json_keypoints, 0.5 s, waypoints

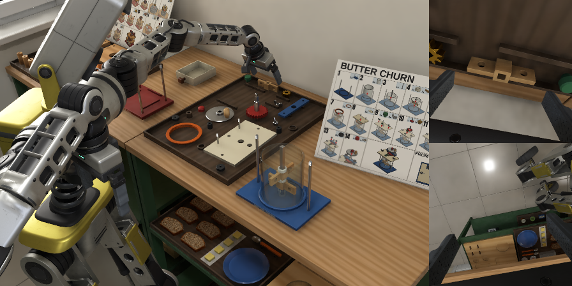R 249 -198 332, 0 0 -100, -91 41 0, 110. L 281 811 64, 18 38 -91, -91 42 0, 110. Base. Camera 756 -806 970, -33 75 -58, 93 35 -7
{"right": {"points": [249.7, -198.0, 451.6, 308.8, -224.8, 331.6, 190.1, -171.8, 331.6]}, "left": {"points": [259.4, 765.5, 172.7, 221.8, 838.5, 63.6, 339.9, 784.2, 64.1]}, "base": [0.0, 0.0, 0.000]}

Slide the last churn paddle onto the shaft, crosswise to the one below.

{"left": {"points": [262.3, 768.4, 134.4, 223.8, 840.7, 25.3, 342.5, 787.9, 25.7]}}
